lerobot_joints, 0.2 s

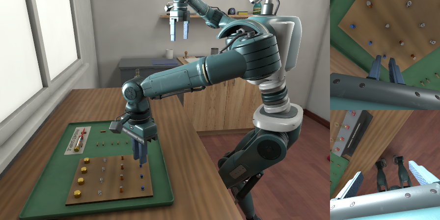R joints 103 10 -68 85 -78 115 -100, 417 -3 331, 0 0 -100, 0 -100 0, 110. L joints 78 116 -98 107 -90 70 -115, 207 584 45, 0 0 -100, 97 -26 0, 20. Torso joints 377. Base. Camera -187 1048 442, 51 -77 -38, -84 -55 0
{"right_j1.pos": 103.1, "right_j2.pos": 10.1, "right_j3.pos": -68.0, "right_j4.pos": 84.6, "right_j5.pos": -78.3, "right_j6.pos": 114.9, "right_j7.pos": -100.4, "right_grip.pos": 100, "left_j1.pos": 77.8, "left_j2.pos": 116.4, "left_j3.pos": -98.0, "left_j4.pos": 106.8, "left_j5.pos": -90.3, "left_j6.pos": 70.2, "left_j7.pos": -114.7, "left_grip.pos": 18, "t1.pos": 376.9, "forward.pos": 0.0, "left.pos": 0.0, "turn_left.pos": 0.0}

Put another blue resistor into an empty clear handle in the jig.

{"right_j1.pos": 103.1, "right_j2.pos": 10.1, "right_j3.pos": -68.0, "right_j4.pos": 84.6, "right_j5.pos": -78.3, "right_j6.pos": 114.9, "right_j7.pos": -100.4, "right_grip.pos": 100, "left_j1.pos": 77.7, "left_j2.pos": 116.1, "left_j3.pos": -98.6, "left_j4.pos": 106.6, "left_j5.pos": -90.4, "left_j6.pos": 69.4, "left_j7.pos": -114.6, "left_grip.pos": 18, "t1.pos": 376.8, "forward.pos": 0.0, "left.pos": 0.0, "turn_left.pos": 0.0}
